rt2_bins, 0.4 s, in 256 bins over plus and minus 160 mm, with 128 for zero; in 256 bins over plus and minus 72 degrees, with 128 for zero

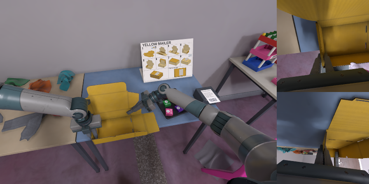R 616 -60 823, -2 85 -52, -100 1 7, 2. L 493 149 825, 0 0 -100, 0 -100 0, 14. Base. Camera 132 -16 1514, 67 -15 -73, -21 -98 0

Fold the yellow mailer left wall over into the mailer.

0 128 128 128 128 128 128 255 128 128 130 128 128 128 246 128 128 128
